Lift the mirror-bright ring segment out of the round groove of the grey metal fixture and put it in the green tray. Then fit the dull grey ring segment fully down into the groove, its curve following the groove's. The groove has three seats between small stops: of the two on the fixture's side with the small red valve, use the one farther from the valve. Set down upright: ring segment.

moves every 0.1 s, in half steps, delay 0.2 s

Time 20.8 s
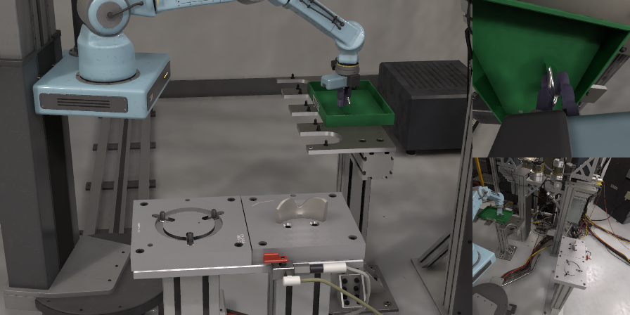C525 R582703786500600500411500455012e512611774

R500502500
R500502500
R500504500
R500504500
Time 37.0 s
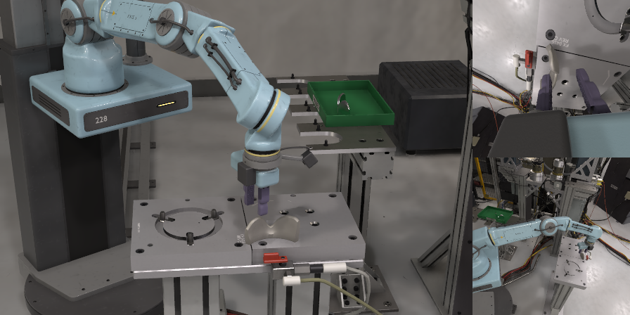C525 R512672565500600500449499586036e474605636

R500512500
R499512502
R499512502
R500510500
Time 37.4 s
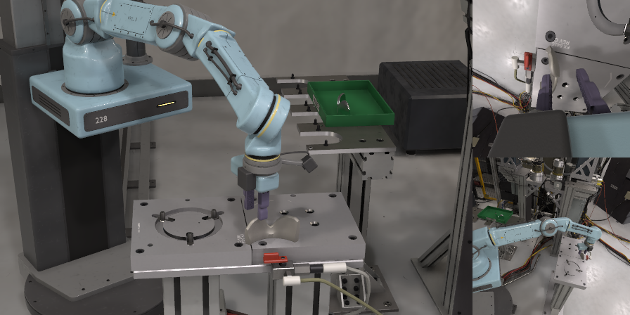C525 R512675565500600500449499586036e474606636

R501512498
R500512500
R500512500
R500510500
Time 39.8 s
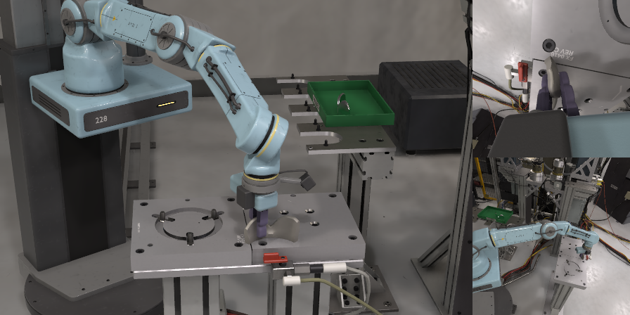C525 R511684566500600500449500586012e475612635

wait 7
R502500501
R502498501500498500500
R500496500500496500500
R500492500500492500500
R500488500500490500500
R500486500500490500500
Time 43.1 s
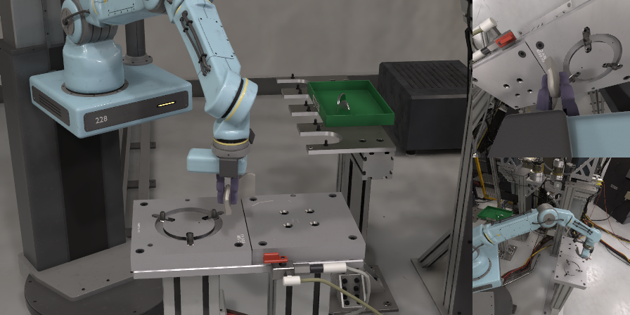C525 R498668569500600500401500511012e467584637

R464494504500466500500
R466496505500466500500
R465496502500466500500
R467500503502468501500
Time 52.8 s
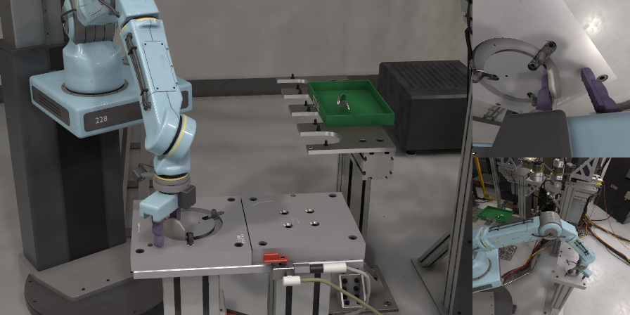C525 R471686570500600500450500413043e447582627

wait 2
R501498503
R501496503
R503490504
R503484504
R501478503
R497472501
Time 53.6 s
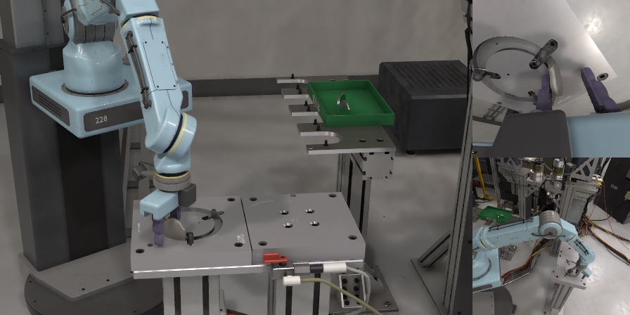C525 R471685571500600500450500413043e447580628

R498466499
R500460500
R500456500
R500452500
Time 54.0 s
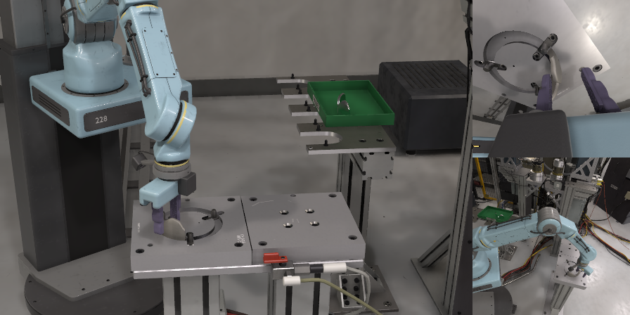C525 R471680571500600500450499413043e446576629

R499452502
R497452505
R491456513
R486458520
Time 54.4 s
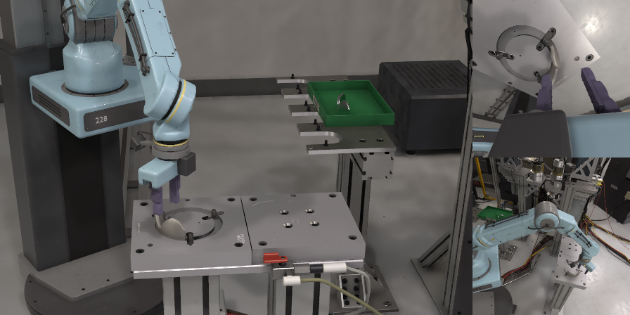C525 R471668571500600500450499413043e445570632

R482462527
R481466533
R478470538
R475472541
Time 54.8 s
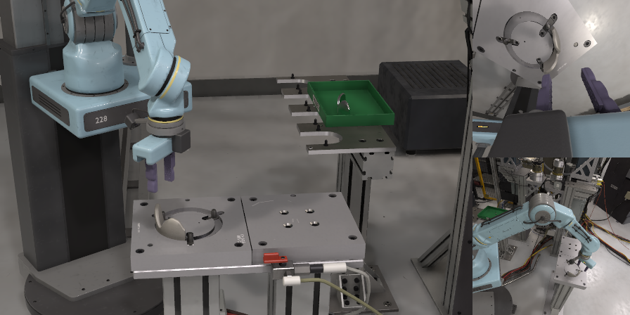C525 R468659575500600499450499413043e442561637

R474476543
R474478543
R475480541
R476484537
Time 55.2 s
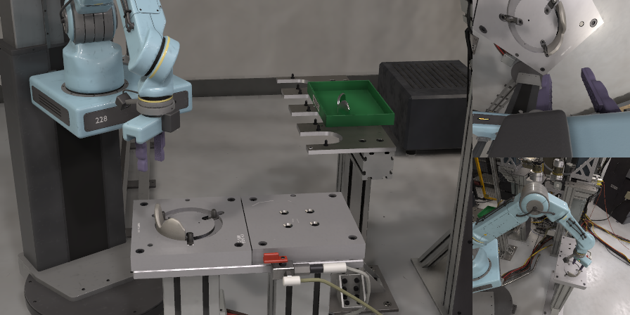C525 R463653584500600499450499413043e438552644

R478488534
R480490530
R485492524
R488494519
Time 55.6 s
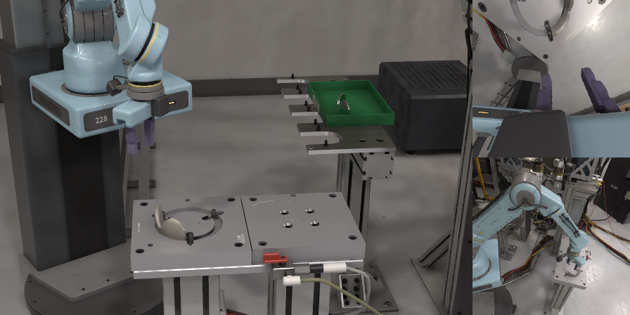C525 R458649593500600500450499413043e435544650

R491494513
R494496508
hold
hold
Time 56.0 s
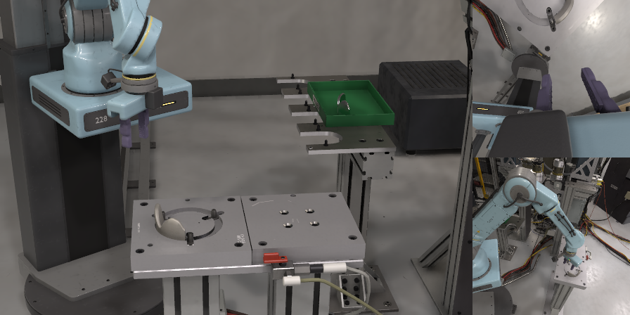C525 R455648597500600500450499413043e433541653

hold
hold
hold
hold
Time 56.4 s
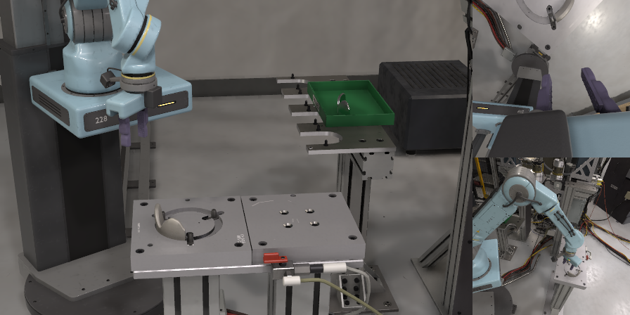C525 R455648598500600500450500413043e433541653

hold
hold
hold
hold
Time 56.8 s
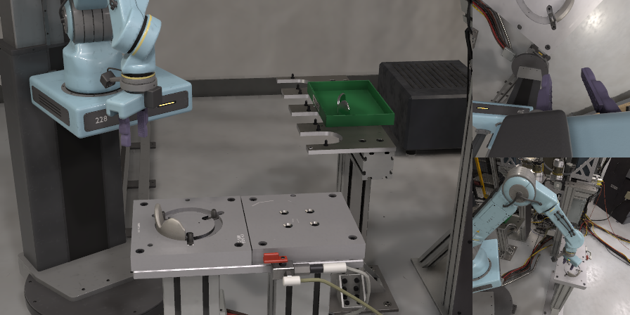C525 R455648598500600500450500413043e433541653

done
